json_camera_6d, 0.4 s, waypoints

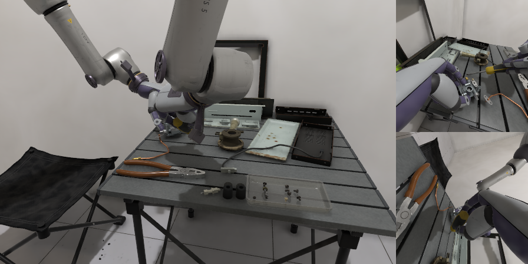R -35 -21 634, 18 40 90, -90 -31 32, 16, tips 14 35 136, 24 69 138, 6 65 137, -11 28 71. L -80 -16 770, 20 95 -23, -95 13 -28, 31, tips 17 -29 136, 24 -73 137, 6 -78 137, -11 -28 70. Camera 320, -1 -91 -40
{"right": {"position": [-0.035, -0.021, 0.634], "rotation": [-0.400, 0.865, -0.302, -0.898, -0.305, 0.316], "gripper": 0.016, "thumb": [0.014, 0.035, 0.136], "index": [0.024, 0.069, 0.138], "middle": [0.006, 0.065, 0.137], "ring": [-0.011, 0.028, 0.071]}, "left": {"position": [-0.080, -0.016, 0.770], "rotation": [0.235, -0.272, -0.933, -0.952, 0.129, -0.277], "gripper": 0.031, "thumb": [0.017, -0.029, 0.136], "index": [0.024, -0.073, 0.137], "middle": [0.006, -0.078, 0.137], "ring": [-0.011, -0.028, 0.070]}}

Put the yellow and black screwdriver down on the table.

{"right": {"position": [-0.040, 0.023, 0.633], "rotation": [-0.399, 0.868, -0.295, -0.899, -0.306, 0.314], "gripper": 0.000, "thumb": [0.017, 0.043, 0.134], "index": [0.023, 0.059, 0.135], "middle": [0.005, 0.064, 0.137], "ring": [-0.011, 0.028, 0.071]}, "left": {"position": [-0.081, -0.010, 0.769], "rotation": [0.231, -0.277, -0.932, -0.953, 0.126, -0.274], "gripper": 0.015, "thumb": [0.013, -0.050, 0.130], "index": [0.025, -0.069, 0.136], "middle": [0.004, -0.063, 0.131], "ring": [-0.011, -0.028, 0.071]}}
